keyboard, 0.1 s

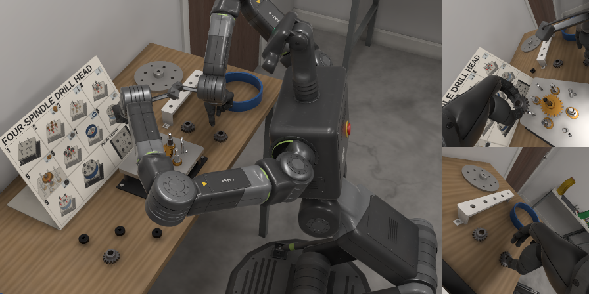R -24 1308 1525, 0 100 0, 19 0 98, 32, tips 15 23 124, 24 71 125, 6 70 125, -10 41 66, -21 39 59. L -233 1213 1360, 0 100 1, 36 1 -93, 18, tips 15 -29 124, 24 -63 125, 7 -61 125, -10 -42 56, -22 -42 51. Camera 1391, 0 68 73, 100 0 0

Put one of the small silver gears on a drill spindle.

R> d5 f6 s1 e3 z6 thumb 0 -2 0 index 0 1 0 middle 0 1 0 L> d3 f3 w8 x15 thumb -2 -1 1
